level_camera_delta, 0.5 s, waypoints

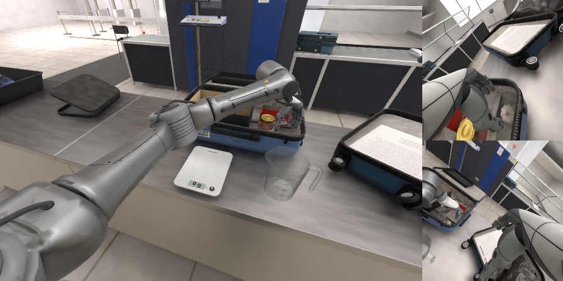R 442 105 353, 0 100 0, 32 0 95, 104, tips 9 -10 133, 25 112 135, 7 113 135, -11 113 131. L 294 406 589, 0 100 -5, -92 -2 -40, 68, tips 12 -9 134, 25 -93 135, 7 -93 135, -11 -94 131. Camera 534, 0 63 78, 100 0 0

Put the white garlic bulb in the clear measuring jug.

R500500500500500500500 L500598497500501500499t500500500i500500500m500500500r500501500
